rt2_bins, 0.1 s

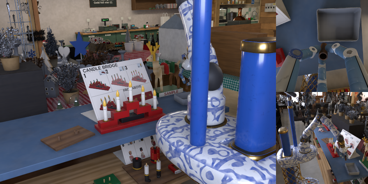R 496 -281 147, 30 -5 -95, -64 -75 -17, 14, tips 0 -11 146, 14 8 146, -14 9 146. Base. Camera -634 700 547, 83 -48 -29, -51 -86 -3

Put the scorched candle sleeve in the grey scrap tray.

0 138 116 122 134 129 124 254 128 128 128 128 128 128 128 128 128 128 128 128
